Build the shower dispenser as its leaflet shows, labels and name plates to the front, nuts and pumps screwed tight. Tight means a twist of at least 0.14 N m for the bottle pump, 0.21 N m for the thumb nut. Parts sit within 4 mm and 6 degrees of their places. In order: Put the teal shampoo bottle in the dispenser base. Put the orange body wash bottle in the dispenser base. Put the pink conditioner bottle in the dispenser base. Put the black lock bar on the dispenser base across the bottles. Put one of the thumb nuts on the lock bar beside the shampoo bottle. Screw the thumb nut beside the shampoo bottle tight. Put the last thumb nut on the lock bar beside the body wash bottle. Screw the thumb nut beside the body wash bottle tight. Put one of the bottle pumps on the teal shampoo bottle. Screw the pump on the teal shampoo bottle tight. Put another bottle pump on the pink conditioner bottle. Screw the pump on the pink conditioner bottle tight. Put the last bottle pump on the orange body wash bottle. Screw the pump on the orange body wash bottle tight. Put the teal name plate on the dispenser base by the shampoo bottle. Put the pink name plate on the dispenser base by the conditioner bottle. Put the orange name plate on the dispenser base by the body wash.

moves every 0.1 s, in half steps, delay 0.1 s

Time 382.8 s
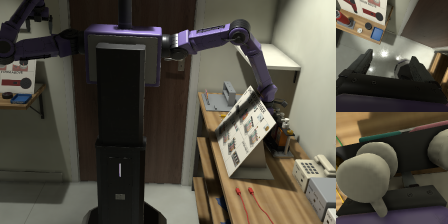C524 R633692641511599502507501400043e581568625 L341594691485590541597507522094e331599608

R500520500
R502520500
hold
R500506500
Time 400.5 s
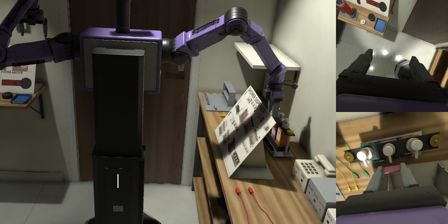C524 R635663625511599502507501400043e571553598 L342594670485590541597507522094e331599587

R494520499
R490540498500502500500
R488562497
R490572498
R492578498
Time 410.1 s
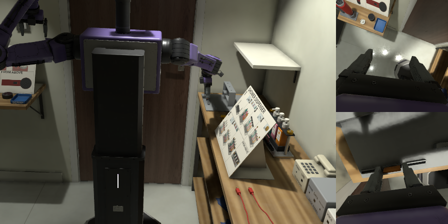C524 R573696758511599501502500400052e562621676 L342594670485590541597507522094e331599587

R500500500500500500460
R500500500500500500460
R500500500500500500460
R500500500500500500490
R500496500500500500490
R500488500500500500490
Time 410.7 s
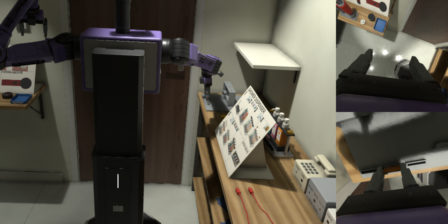C524 R573696758511599501503500400043e562621676 L342594670485590541597507522094e331599587

R500478500
R500468500
R500470500e507494496
R500480500e502500499
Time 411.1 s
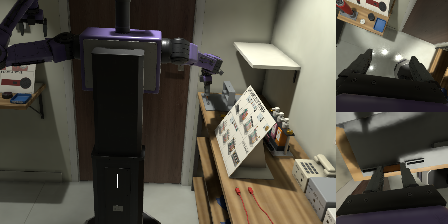C524 R573693758511599501502500400043e563620676 L342594670485590541597507522094e331599587

hold
hold
R500498500
hold
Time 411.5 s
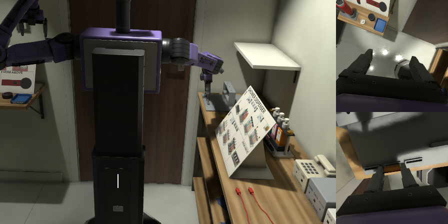C524 R573691758511599501503500400043e564620675 L342594670485590541597507522094e331599587

hold
R505488481
R508478461
R513460431500500502500
R514446409498502501500
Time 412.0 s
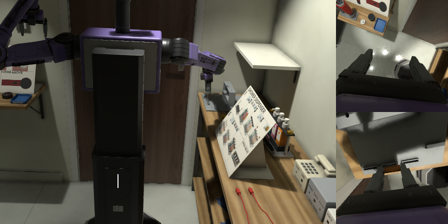C524 R573689755511599501502501400043e567619673 L342594670485590541597507522094e331599587

R515434390e582454401
R513426380496502501500e575446395
R512422377496502501500
R513420378496502501500
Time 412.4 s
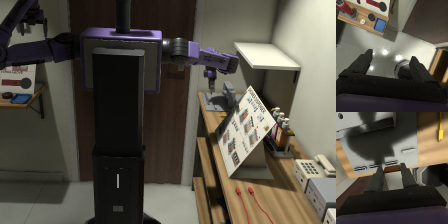C524 R576678738511599501501501400043e580613657 L342594670485590541597507522094e331599587

R518420377
R522422376496502499500
R528424377
R534426379499500498500
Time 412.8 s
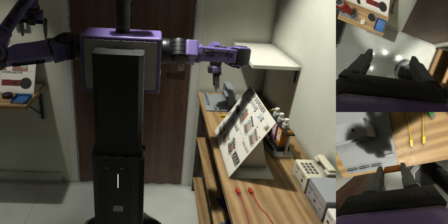C524 R579665718512599500501500400043e589598639 L342594670485590541597507522094e331599587

R540428380500498498500
R544428381500496498500e478394373
R547428382500496498500
R549426382
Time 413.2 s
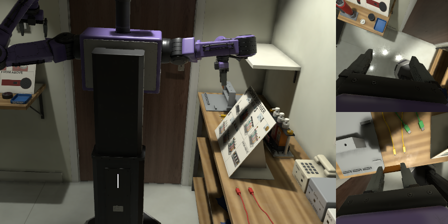C524 R585655701514599501501501400043e589581619 L342594670485590541597507522094e331599587

R548422386500498498500
R548418388
R550416389
R550420387498502500500
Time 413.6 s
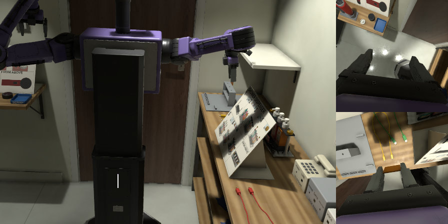C524 R594640680515599502503502400043e581569600 L342594670485590541597507522094e331599587

R557426386496504499500e438492409
R566438389e450524418
R582462392e466552430
R594488395498502501500e475558444
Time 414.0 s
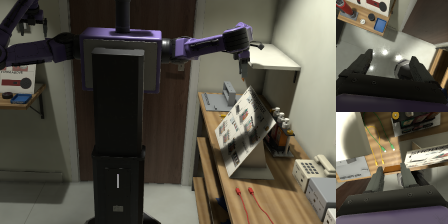C524 R603628662516599501502501400043e570567583 L342594670485590541597507522094e331599587

R602518402498504501500
R603542408497504503500
R596560412497506503500
R587574412497508505500
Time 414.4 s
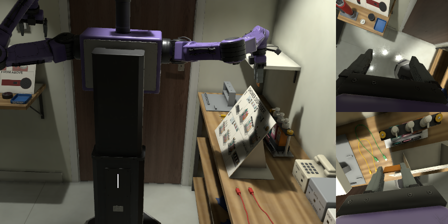C524 R620631647514599500500500400043e567576576 L342594670485590541597507522094e331599587

R570584406494512507500
R555592400493514511500
R538596394493512511500
R524594395494508509500
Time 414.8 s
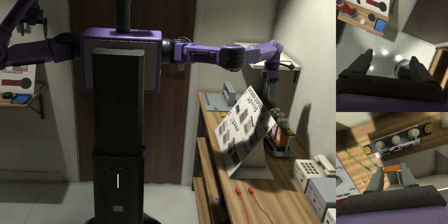C524 R631645632509600497493497400043e567583574 L342594670485590541597507522094e331599587

R514582411497498503500e481488485
R508564426500490498500e486418507
R509550438503484495500e492384525
R509538447506482491500e494390534
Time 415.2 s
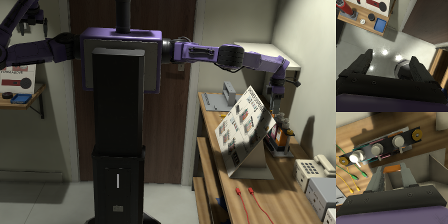C524 R634658617506600495495496400043e565582572 L342593670485590541597507522094e331599587

R511530455509478490500e496414534
R511520466508482492500e496442526
R509510480506488493500e498468516
hold
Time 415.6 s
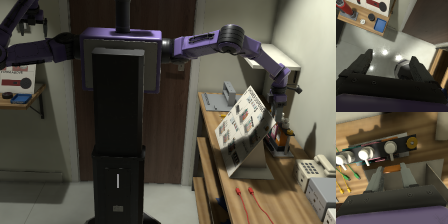C524 R635663611511599500505499400043e564566578 L342594670485590541597507522094e331599587

hold
hold
hold
hold
Re505478520
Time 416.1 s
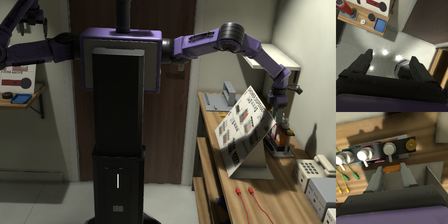C524 R636663610512599501507501400043e564565578 L342594670485590541597507522094e331599587

Re511462538
R498500500e514452551
Re515452557
Re515456557
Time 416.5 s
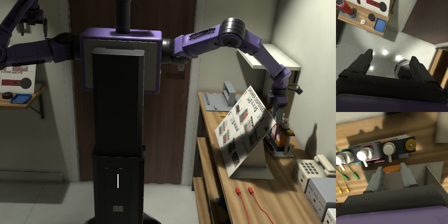C524 R636663610512599501507501400043e566560583 L342594670485590541597507522094e331599587

Re511468546
hold
hold
hold
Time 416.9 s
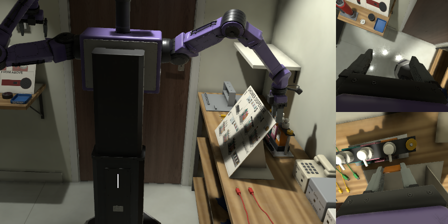C524 R635663610512599501507500400043e567554591 L342594670485590541597507522094e331599587

hold
R496520499500500502500
R492540498499500504500
R490562498
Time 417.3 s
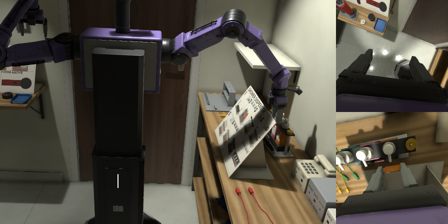C524 R635665610512599501507501400043e568554591 L342594670485590541597507522094e331599587

R490572498
R494576499
R496576499500502500500
R500572500
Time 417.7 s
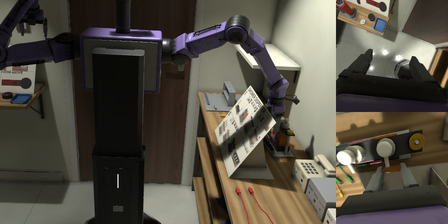C524 R634675609510599501507500400043e572560592 L342594670485590541597507522094e331599587

R502566500
R504554501
R504542501
R506532499
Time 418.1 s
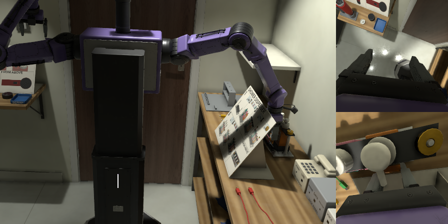C524 R634687610510599501506501400043e577567594 L342594670485590541597507522094e331599587

R506524499
R504516501
hold
hold
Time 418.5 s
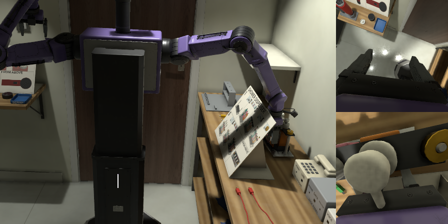C524 R635691609510599501506500400043e579570595 L342594670485590541597507522094e331599587

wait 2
R500502500500498500500
hold
R502506500
R502510500
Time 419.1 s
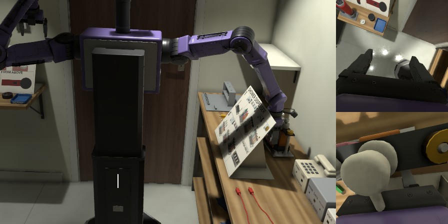C524 R635691609510599501506500400043e579571595 L342594670485590541597507522094e331599587

R500516500
R500518500498500500500
R500518498
R500516500
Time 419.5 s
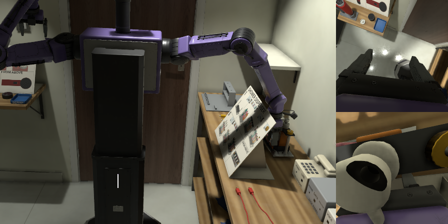C524 R635693610510599501507500400043e580572596 L342594670485590541597507522094e331599587

hold
hold
hold
hold
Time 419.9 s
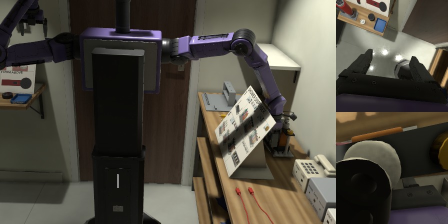C524 R635695609511599501507500400043e581573596 L342594670485590541597507522094e331599587

R500502500500500500514
R500500500500500500508
R500486500
R498470500
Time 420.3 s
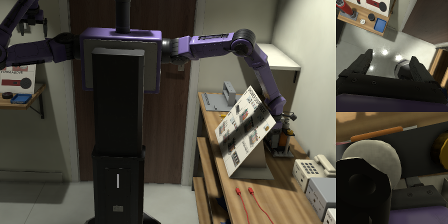C524 R635695610511599501507500400051e581573596 L342594670485590541597507522094e331599587

R494448499
R490430500
R492410500e466438488
R496394501e458432488
